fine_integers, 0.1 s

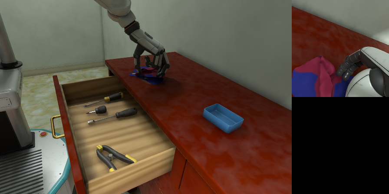R 201 700 782, -1 -1 -100, 55 83 -2, 66, tips 22 23 176, 33 110 177, 9 109 177, -14 57 94, -30 55 85. Camera 851 318 1111, -74 42 -52, 47 88 5
20126,70004,78152,-9053,-29994,242,6553,2174,2286,17583,3334,10995,17725,888,10944,17691,-1436,5673,9361,-3021,5535,8466

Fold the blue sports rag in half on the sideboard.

19819,69327,77765,-9198,-29989,375,9015,2168,995,17527,3331,12240,17723,886,12291,17691,-1452,5684,9389,-2981,5577,8398
